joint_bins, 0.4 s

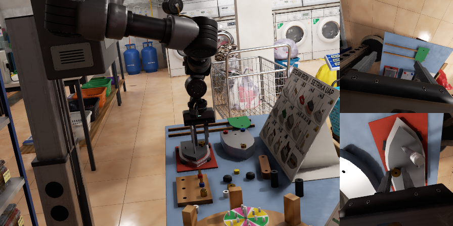R joints 75 -10 -119 82 -62 -11 93, 403 34 54, 0 0 -100, -100 0 0, 29. L joints 125 65 -124 136 -79 8 68, 361 401 328, -1 0 -100, 100 0 -1, 103. Torso joints 880. Base. Camera 329 -1345 582, -2 96 -28, 99 -2 -12

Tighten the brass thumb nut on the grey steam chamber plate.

128 136 128 139 128 123 130 67 128 127 128 129 128 128 130 239 128 128 128 128
